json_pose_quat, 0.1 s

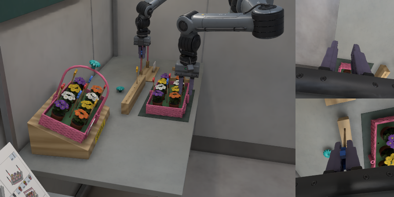R 565 -170 201, 0 0 -100, -100 0 0, 11. L 239 459 282, 0 0 -100, 100 0 0, 30. Base. Camera 155 1691 834, 17 -88 -43, -98 -21 3
{"right": {"position": [0.565, -0.170, 0.201], "rotation": [0.001, 0.707, -0.707, 0.001], "gripper": 0.011}, "left": {"position": [0.239, 0.459, 0.282], "rotation": [0.000, -0.707, -0.707, 0.001], "gripper": 0.030}, "base": [0.000, 0.000, 0.000]}

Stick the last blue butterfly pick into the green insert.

{"right": {"position": [0.549, -0.163, 0.219], "rotation": [0.000, 0.707, -0.707, 0.002], "gripper": 0.000}}
